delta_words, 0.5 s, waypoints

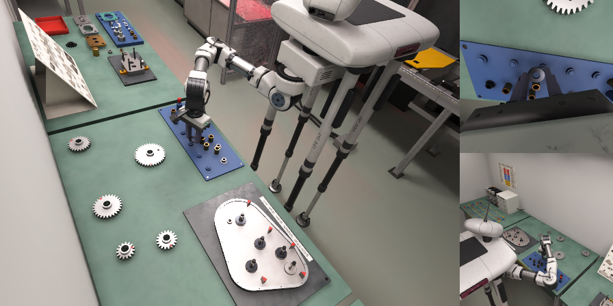R -40 780 808, 0 100 0, -81 0 59, 32. Base. Camera 832, 9 72 69, 99 -13 0

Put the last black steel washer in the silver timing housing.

R right 81 up 38 near 118 ccw 11 close 32 B500500500
